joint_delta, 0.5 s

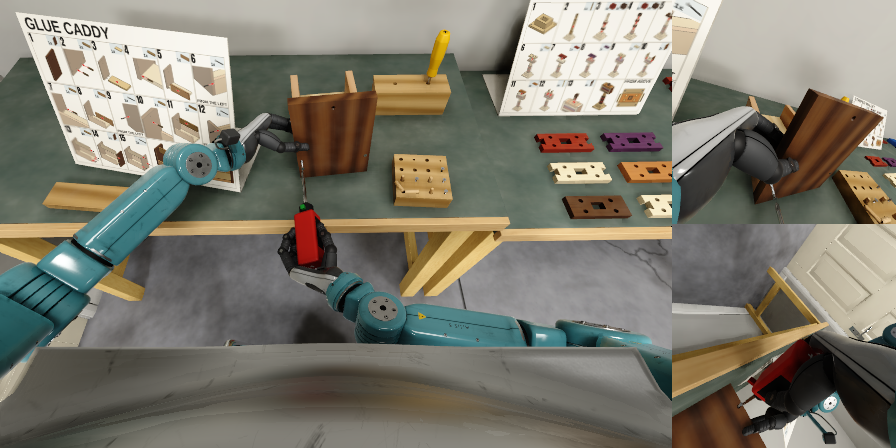R joints 23 24 -81 111 -44 -42 -35, 373 53 859, 99 13 -7, -15 92 -37, 35, tips 15 22 124, 20 72 125, 3 72 125. L joints 33 31 -41 89 69 -25 44, 560 68 910, 6 -90 -43, -100 -8 2, 11, tips 15 -34 124, 21 -60 125, 4 -60 125. Torso joints 328. Base. Head 0 62. Camera 125 0 1365, 47 0 -88, 0 -100 0

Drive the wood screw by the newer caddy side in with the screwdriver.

R501500505486495513510485t503540484i501474492m501485495 L501501500500502499499489t506458475i499532483m500516492 B500500500
